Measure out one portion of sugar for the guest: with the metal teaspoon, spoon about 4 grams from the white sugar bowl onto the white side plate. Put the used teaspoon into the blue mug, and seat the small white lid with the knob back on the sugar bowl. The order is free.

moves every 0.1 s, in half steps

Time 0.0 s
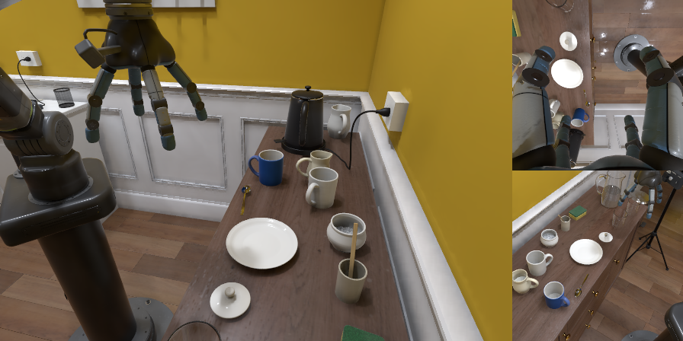C530 R456540360500600500446500584150t500414647i586500647m500586647r414500647e371510374

hold
Ri503500499r497500499
Ri511500495r489500495
Ri517500491r483500491
Ri521500487r479500487
Ri516500489r484500489
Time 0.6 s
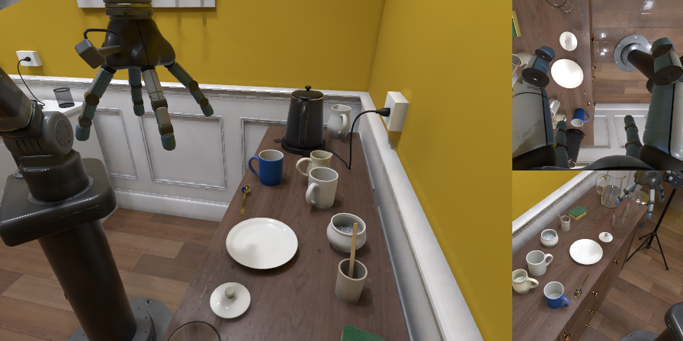C530 R456540360500600500446500584150t500414647i601500639m500586647r399500639e371510374

Ri511500492r489500492
Ri507500495r493500495
hold
Rt500501500i502500498r498500498
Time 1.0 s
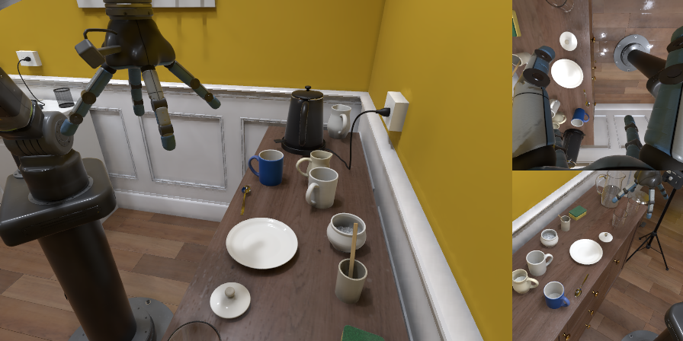C530 R456540360500600500446500584150t500414647i614500630m500586647r386500630e371510374

R513514520500492500500t500506500m500494500
R532534554500480500500t500511500m500489500
R548556582500470500500t500511500m500489500
R553566593500468500500t500509500m500490500
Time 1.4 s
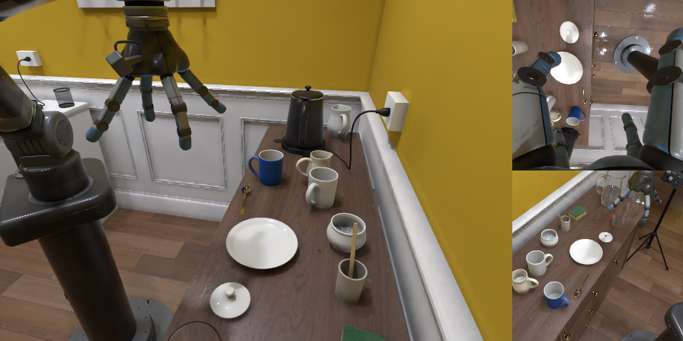C530 R461546368500600500438500579135t500425647i610500633m500575647r390500633e374511374

R553570593500470500500t500507500m500489500
R555572592500472500500t500505500m500489500
R553574588500472500500t500505500m500490500
R550578587502472499500t500506500m500489500
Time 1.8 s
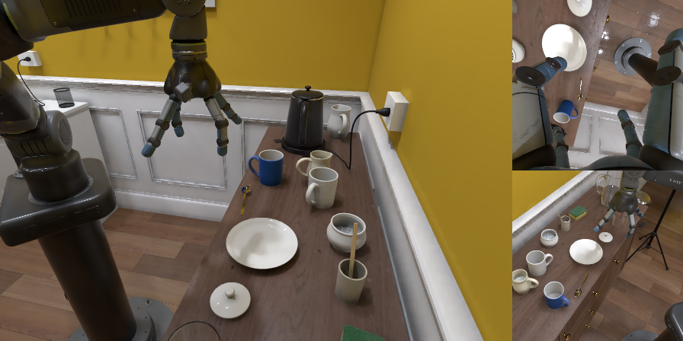C530 R470559385499600500425500566115t500433647i610500633m500563647r390500633e382514373

R547582584501474497500t500507500m500489500
R545586581501474497500t500508500m500489500
R545588579499474498500t500508500m500489500
R542592573500474500500t500508500m500488497
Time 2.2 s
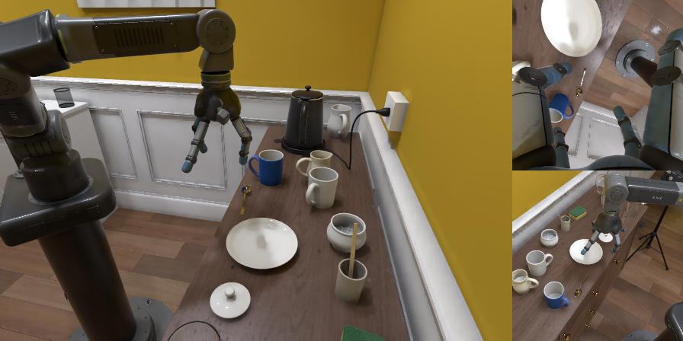C530 R479575400500600500414500552092t500442647i610500633m500550647r390500633e392519374

R542598567500474500500t500508499m500488492
R539602561502474499500t500508499m500488489
R534610553501478497500t500511498m500488489
R527616543499482498500t500512494m500489493
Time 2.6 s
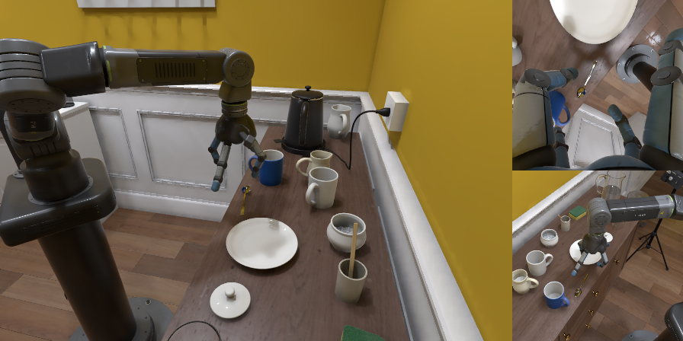C530 R486593412500600500407500537065t500453646i610500633m500534636r390500633e403527375

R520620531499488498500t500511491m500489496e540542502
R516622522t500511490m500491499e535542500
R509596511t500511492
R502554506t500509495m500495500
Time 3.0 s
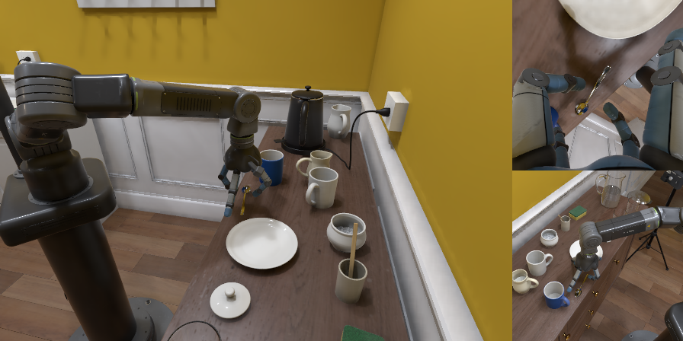C530 R489615416500600500405500532039t500468635i610500633m500523633r390500633e410535375

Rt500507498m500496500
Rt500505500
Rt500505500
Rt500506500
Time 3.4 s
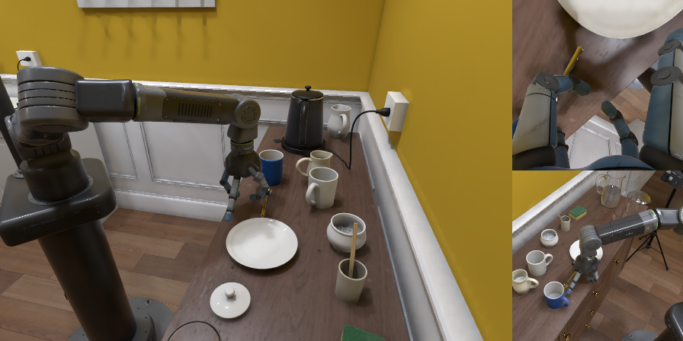C530 R489617416500600500405501532027t500476633i610500633m500519633r390500633e410536374

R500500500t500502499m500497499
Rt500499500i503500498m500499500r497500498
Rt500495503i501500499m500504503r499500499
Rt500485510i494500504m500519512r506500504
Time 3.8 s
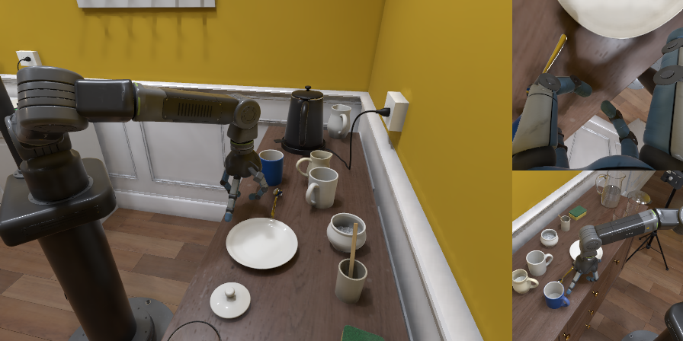C530 R489617416501600500405501533026t500477633i611500632m500519633r389500632e410536374

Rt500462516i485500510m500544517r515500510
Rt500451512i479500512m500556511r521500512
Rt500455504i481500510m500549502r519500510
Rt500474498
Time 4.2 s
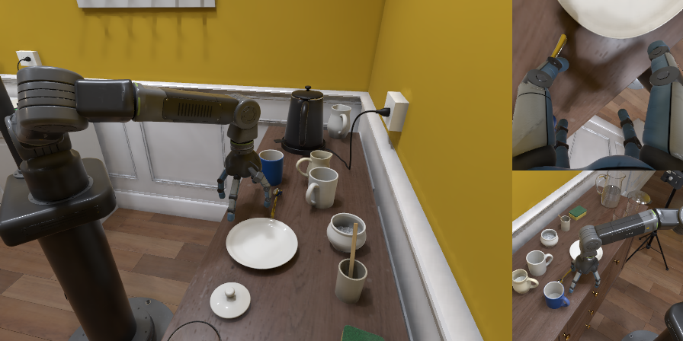C530 R489617416501600500405501533131t500427650i591500644m500574650r409500644e410536374

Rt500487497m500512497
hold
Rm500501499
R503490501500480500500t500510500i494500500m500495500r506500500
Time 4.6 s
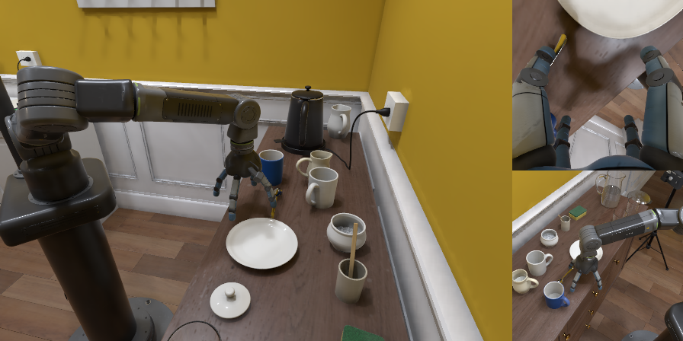C530 R489617416501600500405501533150t500414647i586500647m500585647r414500647e410536374

R503476503500450500500t500513500i488500500m500489500r512500500
R509468505497426499500t500511500i489500500m500489500r511500500
R515466504497416499500t500507499i490500499m500490499r510500499
R521470508497412497500t500505499i490500499m500490499r511500499
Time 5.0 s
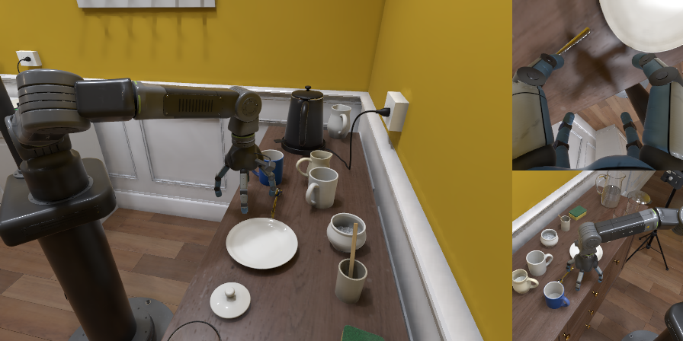C530 R491612417501600499400501494128t500428647i573500647m500573647r427500647e410537374

R525472509498412496500t500505500i489500500m500489500r511500500
R527476508498412496500t500505500i488500500m500488500r512500500
R529482507499414498500t500507500i488500500m500488500r512500500
R532488508499414498500t500508500i488500500m500488500r512500500
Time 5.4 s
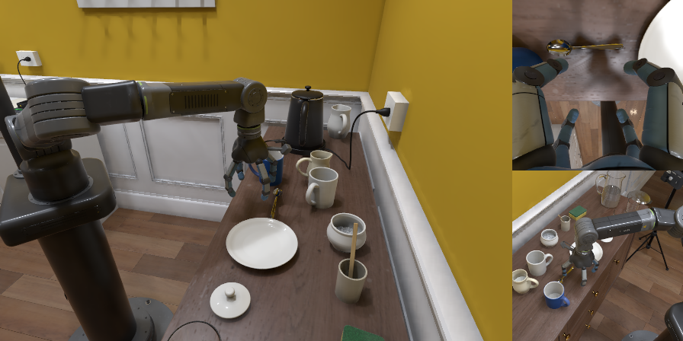C530 R496607418504600500419503442108t500435646i559500647m500559647r441500647e413541375

R533494510499414498500t500508500i488500500m500488500r512500500
R532498508500412496500t500508500i488500500m500488500r512500500
R532502508500412496500t500508500i488500500m500488500r512500500
R530508504501412497500t500508500i488500500m500488500r512500500e519518514
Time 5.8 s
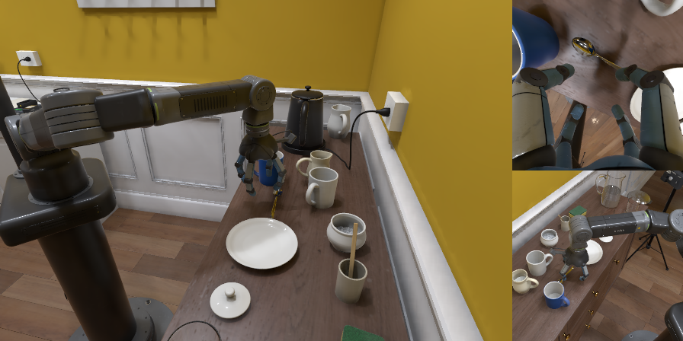C530 R502607420505600502462504408083t500446646i545500647m500545647r455500647e417545377

R531514506501414497500t500511500i488500500m500488500r512500500e518506521
R528520505501414497500t500512500i488500500m500488500r512500500e517508519
R524526505503412497500t500512500i488500500m500488500r512500500e516508517
R517532504504412498500t500512500i489500500m500492500r510500500e514512513
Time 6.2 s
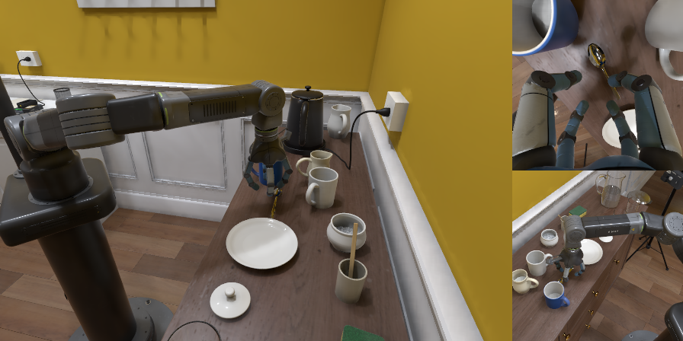C530 R507610421504600506516505401056t500459647i531500647m500531647r469500647e421547380

R512536502504412498500t500512500i494500500m500494500r506500500e512508512
R507530501502432499500t500512500i496500500m500496500r504500500e509504511
R503516501502462499500t500502499i495500498m500494498r505500498
Rt500508496i484500493m500483493r516500493
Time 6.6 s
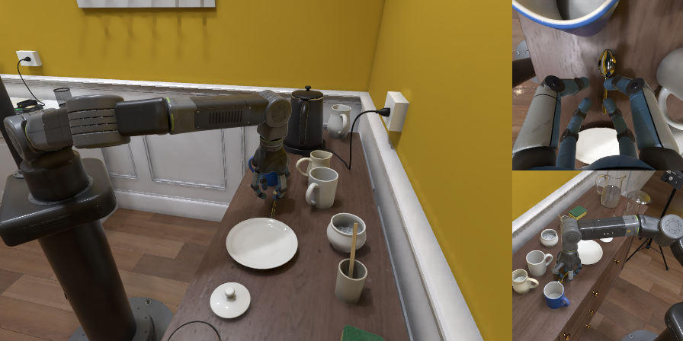C530 R508615422501600509556506418036t500472646i524500647m500524647r477500646e422548383

R500500500t500504500i500501500m500499500r500501500
Rt500506499i495500498m500495498r505500498
Rt500499502i510500503m500510503r490500503
R506504498500502500500
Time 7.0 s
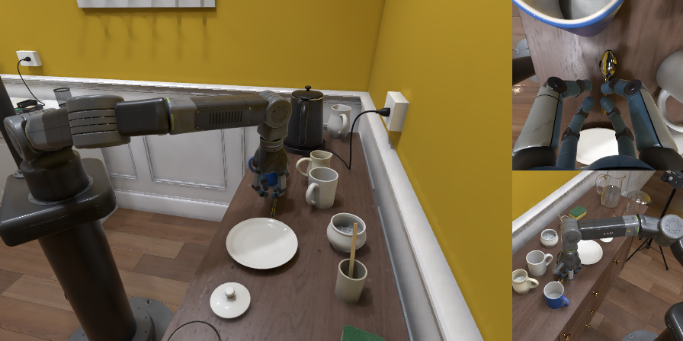C530 R508615422501600509557506418025t500477645i518500644m500518644r482500644e422548382

R516512491500504500500i507500502m500507502r493500502
R519518489500506500500t500498500i504500501m500504501r496500501
R518522490
R510522493t500499500
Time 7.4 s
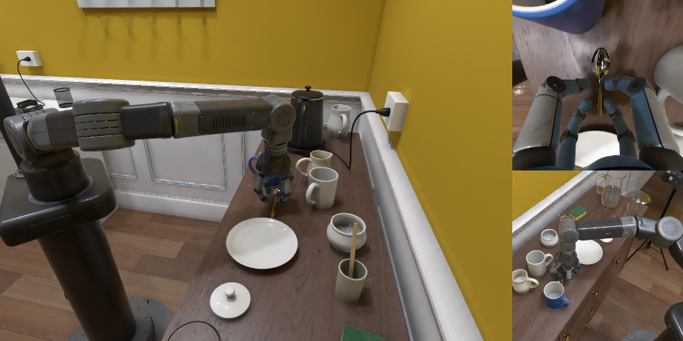C530 R511618420502600509555507417035t500474646i525500646m500525646r475500646e424551384

R507524497e504502505
R502520499e502496504
hold
R500504500
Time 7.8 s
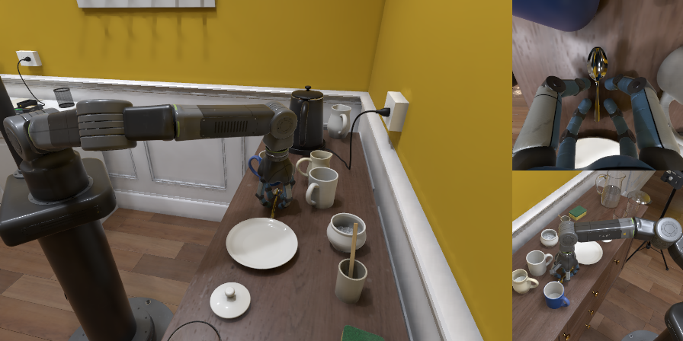C530 R512621420502600509555506417036t500474646i526500646m500526646r474500646e425551385

hold
R500502500500502500500
hold
Rr500500501
hold
R500504500t500502500i499500500m500499500r501500500
R502506499t500503499i495500498m500495498r504500498
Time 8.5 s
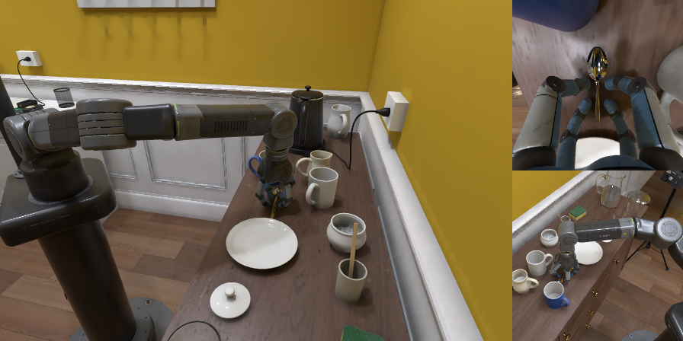C530 R512621420502600509554506416036t500474646i526500646m500526646r475500646e425551385

Rt500504499i494500498m500494498r506500498
Rt500503499i494500498m500494498
hold
Rt500502500r502500500
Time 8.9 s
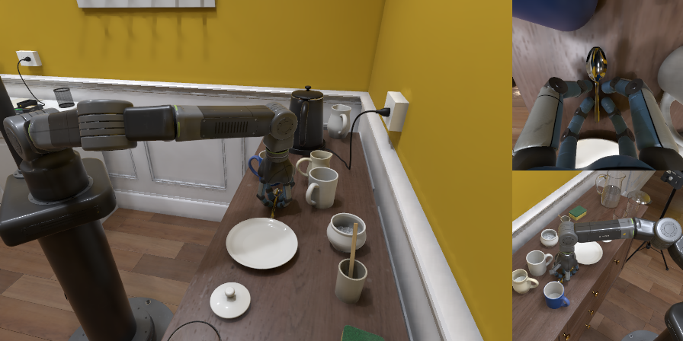C530 R512622420502600509554506416024t500479645i519500644m500519644r481500644e425551385

Rm500498500r502500500
Ri499500500
Rt500501500i498500500m500498500r502500500
Rt500502499i498500500
Ri498500500
Rm500499500r501500500
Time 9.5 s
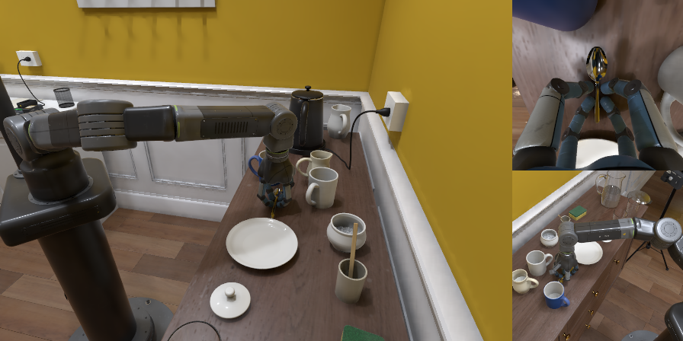C530 R512622420502600509554506416020t500481645i517500644m500517644r483500644e425551385

Rt500501500i499500500r501500500
Rm500499500
Ri499500500r501500500
Rm500499500
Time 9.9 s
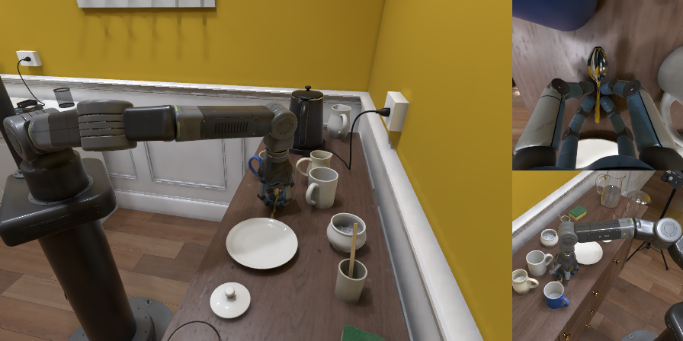C530 R512622420502600509554506416019t500482645i516500644m500516644r484500644e425551385

Rt500501500i499500500r501500500
Ri499500500m500499500
Rr501500500
Rt500501500i499500500m500499500
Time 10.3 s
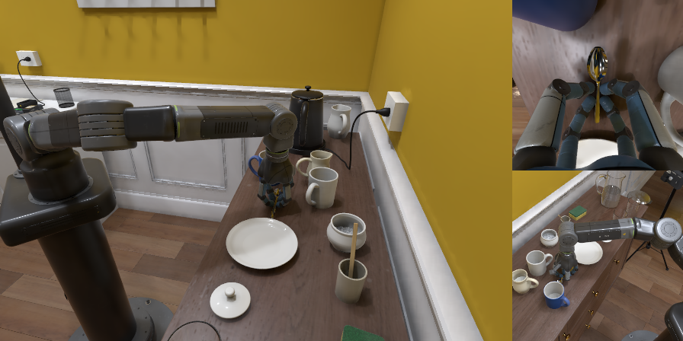C530 R512622420502600509554506416017t500483645i516500644m500515644r484500644e425551385

Ri499500500m500499500r501500500
Ri499500500
Rt500501500i499500500m500499500r502500500
Ri499500500
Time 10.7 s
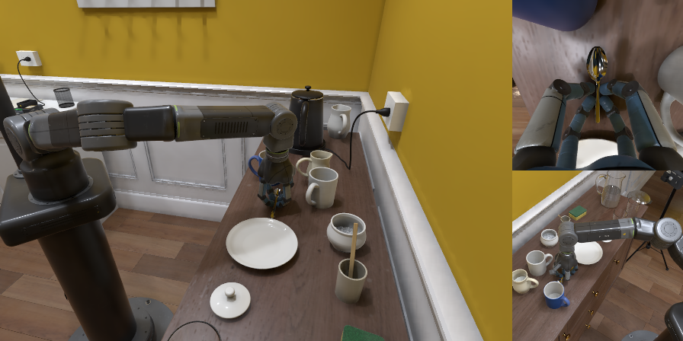C530 R512622420502600509554506416016t500484645i515500644m500515644r485500644e425551385

Rm500498500
Rt500501500i498500500
Rr502500499
Rt500501500i498500499
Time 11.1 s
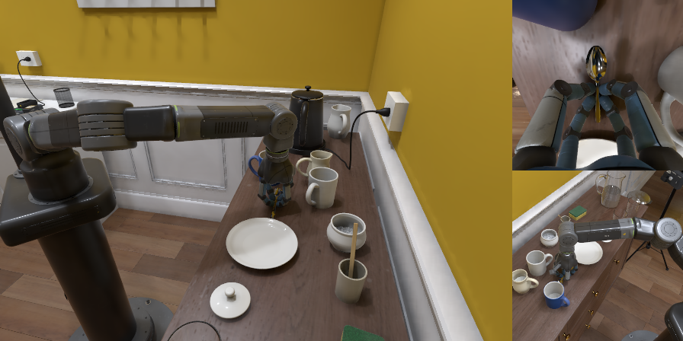C530 R512622420502600509554506416014t500485645i514500645m501514644r486500645e425551385

Rm499498499
Rt500501500
hold
hold
R500494500r502501500
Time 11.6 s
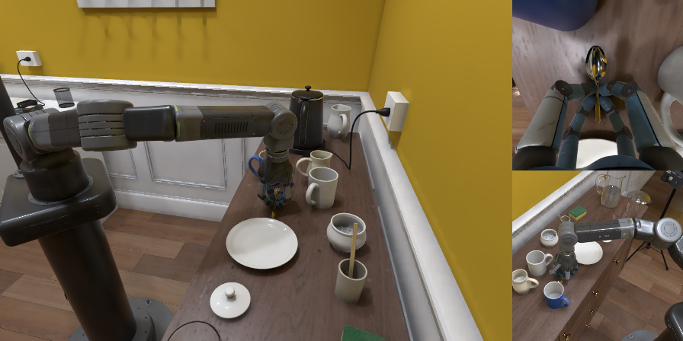C530 R512622420502600509554506416013t500485645i513500644m500514644r486499644e425551385

R500488500i498500500
R501480502
R500476500t500501500r503500499
R500482500m500498500
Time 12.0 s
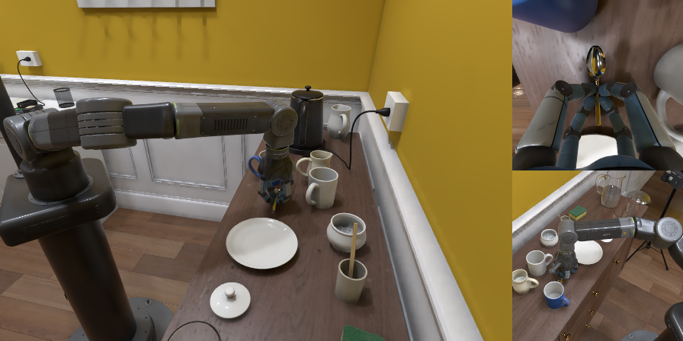C530 R512619420502600509554506416012t500485645i512500644m501514644r486499645e425550385

R500490500t500501500
Rt500501500m499497500
Ri499500500m499497499r503501499
Rt500501500
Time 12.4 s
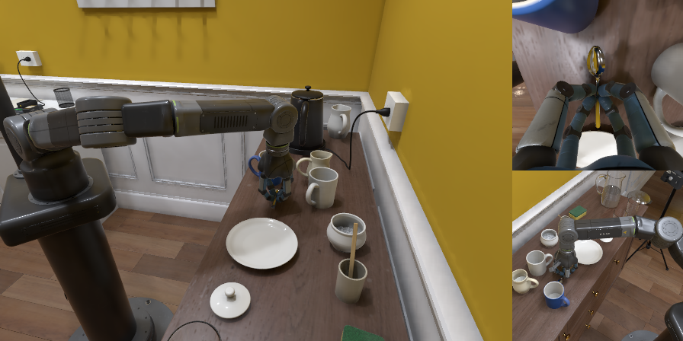C530 R512618420502600509554506416010t500487645i511500644m501512645r487499645e425550385

Rt500501500i498500500
Rm499497499
hold
R494500501502516499500
R483500501504538498500
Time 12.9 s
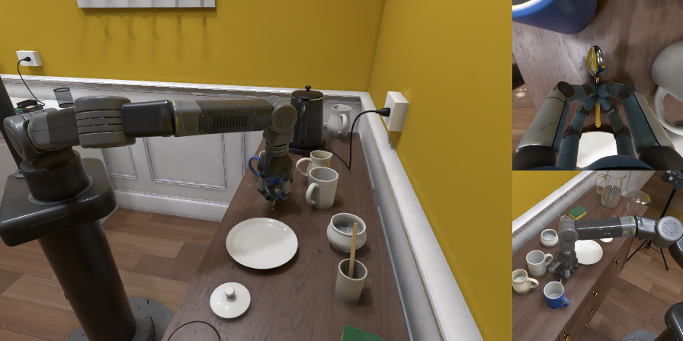C530 R512618420503600509549507413009t500487645i510500645m501512645r488499645e424550385

R475498502506554498500
R471500504507560497500e463468466
R468500503508562494500
R468502503508564494500
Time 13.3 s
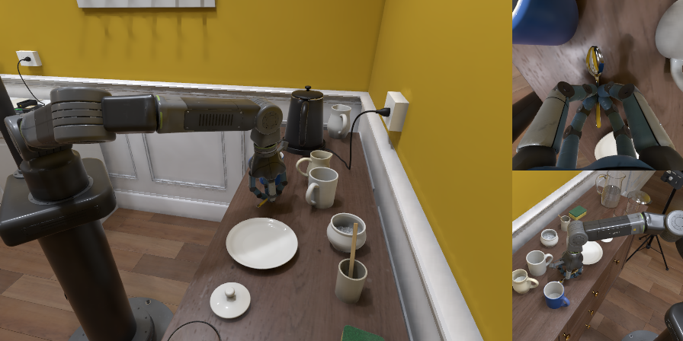C530 R507618420510599511514510401008t500487645i510500644m501512645r488499645e418544379

R467500503507564495500t500501500m499497499r503501499
R467500503507562495500i499500499
R464502502506562493500t500497501i504500502m500504502r495500502
R466502502506562493500t500502501i500500502m500499502r500500502e462448497
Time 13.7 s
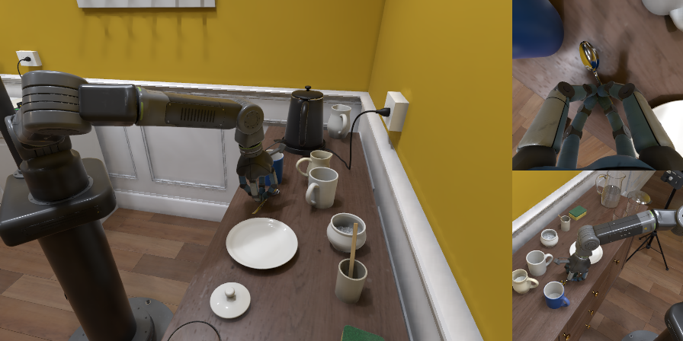C530 R501618421518598510475514404009t500487645i511500645m500512645r488500645e411538375

R467502503503564492500t500502501r500500502
R467502503503564492500t500503501i497500501m500496501r502500501
R467504503503564492500t500504500i496500500m500495500r504500500
R467504505501562493500t500505500i495500500m500494500r504500500
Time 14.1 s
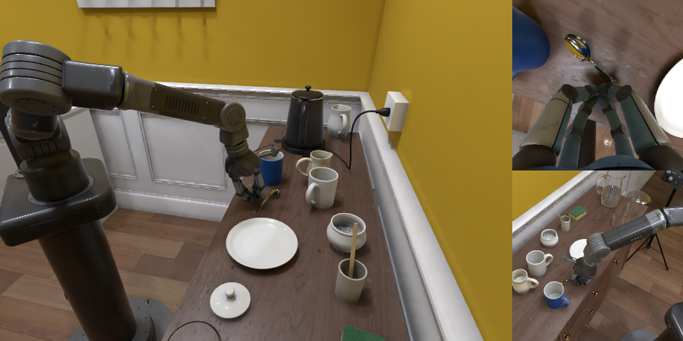C530 R495619421525597503440518422003t500490647i510500647m500509648r489500647e405527376

R469504504501562493500t500505500i494500500m500494499r505500500
R472502506499562492500t500505500i494500499r506500500
R474502505499564492500t500504498i494500497m500493497r505500498e492450551
R475502507499562492500t500508496i489500494m500488494r510500495
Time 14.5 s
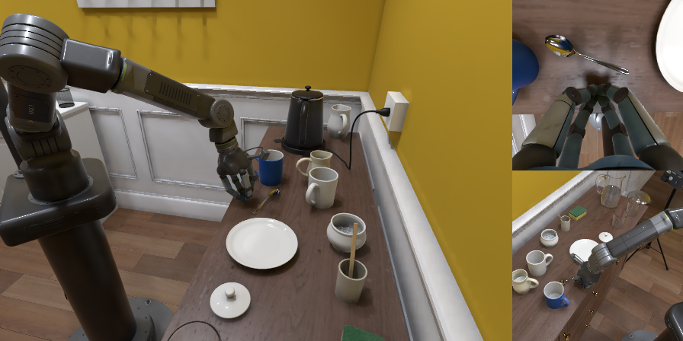C530 R490619422529595491415521451001t500491648i509500648m500509649r490500648e402518384

R474504505497560493500
R475506507497554493500t500508496i489500495r510500495
R480508504498540494500
R489514500
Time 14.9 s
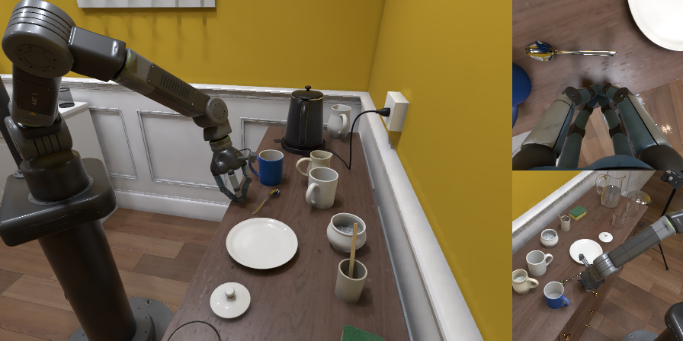C530 R486620422529594481406525479000t500492648i509500648m500508648r491500648e402513392

R497512499
hold
Ri489500494
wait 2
R503492497502470506500i490500495m500490495
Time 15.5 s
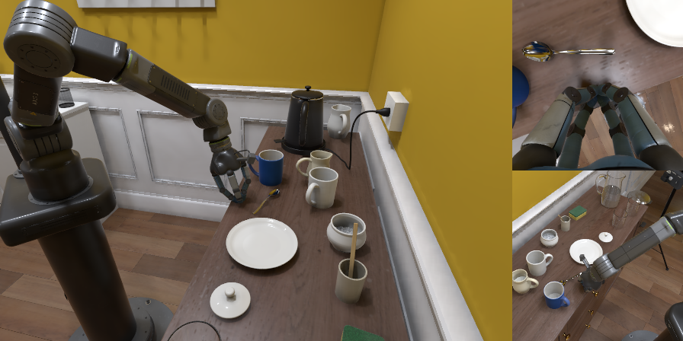C530 R485621423529594481405525479000t500492648i509500648m500507648r491500648e403513392

R507478495504442509500t500505497i492500496m500493496r507500497e477510456
R511470491503418512500t500497499i501500498m500502498r499500498e473522438
R514472492504412514500t500500498i499500498m500500498r501500498e482538432
R517478488502410514500t500495499i505500499m500505499r496500499
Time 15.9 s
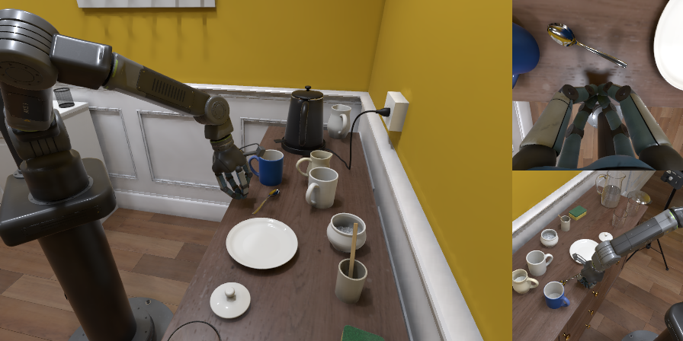C530 R487616422527596497425519436004t500490647i510500647m500510647r490500647e399516383

R519482488502410514500t500499499i501500499m500501499r499500499
R521486489499410513500t500494500i506500500m500506500r494500500
R523488488497410512500t500498500i502500500m500503500r498500500
R525490487492410512500t500493500i507500500m500508500r493500500e535556485
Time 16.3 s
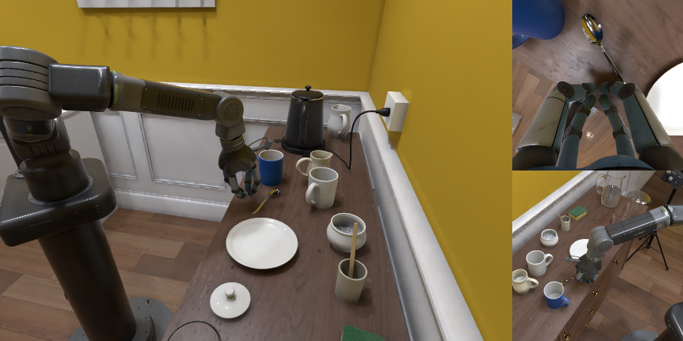C530 R491613420516598508470513406013t500485646i514500647m500514647r486500647e402529372

R528492488491408510500t500498500i503500500m500503500r498500500e540550498
R528494488490408511500t500493500i508500500m500507500r493500500e545546509
R528496490489410509500t500490500i511500500m500511500r489500500e546542515
R528498488488410507500t500485500i516500500m500516500r484500500e544536520
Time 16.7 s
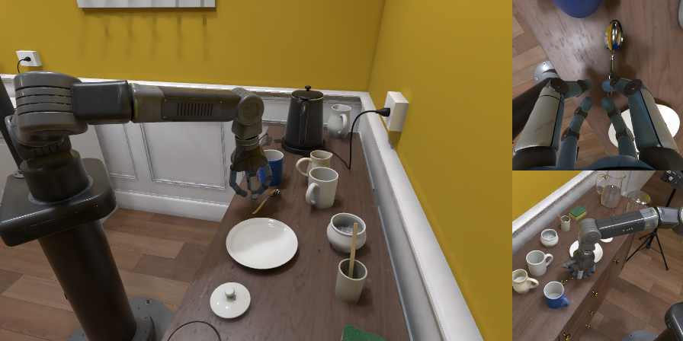C530 R496612418505600508526507404032t500476646i523500647m500523646r477500646e409537373

R528500488487410506500t500483500i518500500m500518500r482500500e541530524
R526502489486410504500t500482500i519500500m500519500r481500500e534526524
R524502490486416502500t500482500i519500500m500519500r481500500e529520522
R517500493489442500500m500514500r486500500e517512514
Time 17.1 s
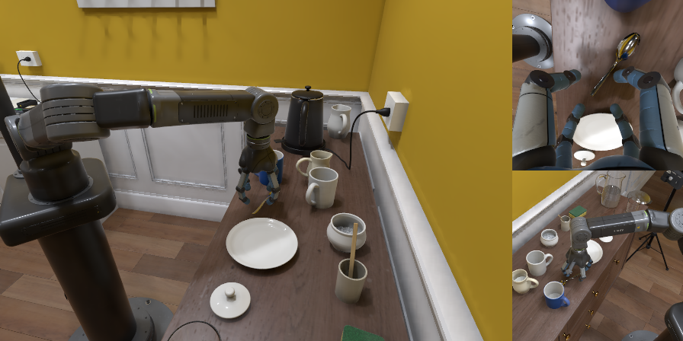C530 R500613415500600501573501431076t500453647i545500647m500545647r455500646e416543377

R507500497496472500500t500493500e508504508
hold
R500500500
Ri501500500
Ri501500500r499500500
Rt500495501i510500501m500505501r489500502
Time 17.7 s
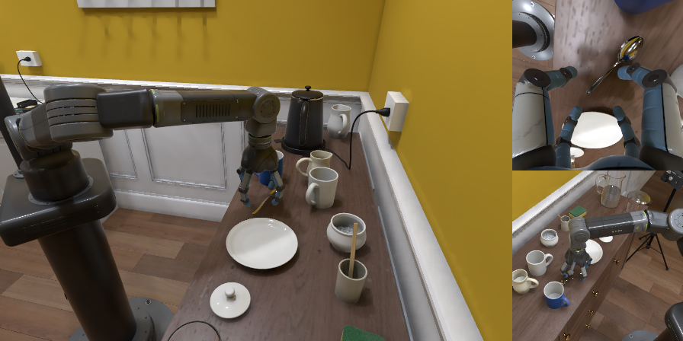C530 R501612415500600500577500436086t500449647i551500647m500551647r449500647e417543378

Rt500483503i526500501m500517503r471500501
Rt500472501i543500495m500528501r453500493
Rt500472498i546500487m500526499r457500488
Ri534500485m500520497r470500486
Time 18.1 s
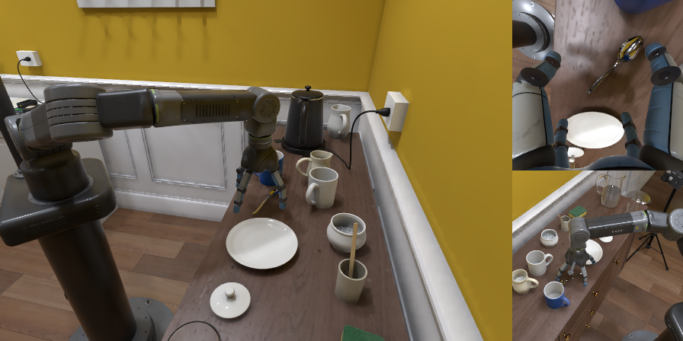C530 R501612415500600500577500436144t500419648i597500641m500579648r401500641e417543378

Rt500493499m500510498r483500489
Rt500497500i510500493r489500492
Rt500499500i506500495r493500494
Rt500505500i506500496m500497500r495500496
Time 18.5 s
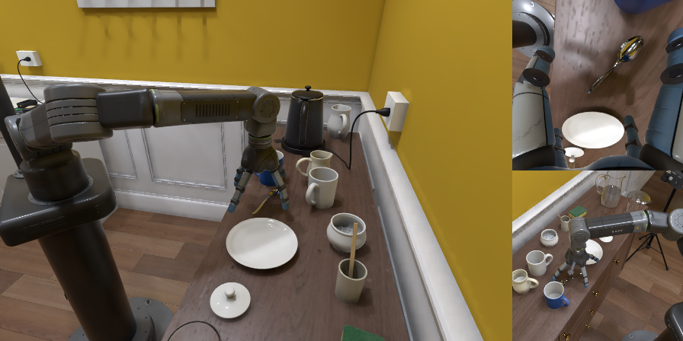C530 R501612415500600500577500436150t500414647i611500631m500586647r388500631e417543378

R502506499t500512500m500492500
R503510501t500511500m500488500
R503514501t500509499m500489499
R501512502t500506499m500489499
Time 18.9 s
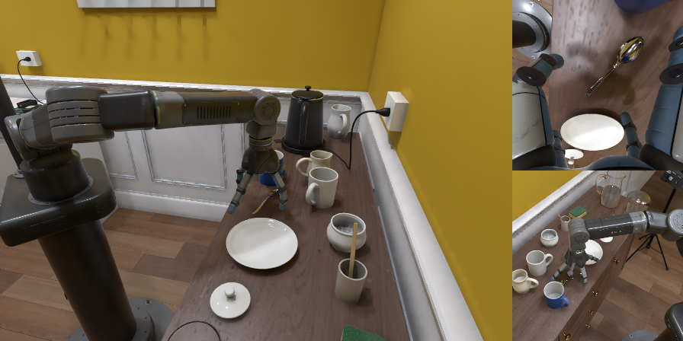C530 R501614415500600500577500436128t500428647i615500629m500572647r385500629e417544378

R500514500t500505500m500489500
R502514499t500505500m500488500
R502514499t500506500m500487500
R502514499t500508500m500488500
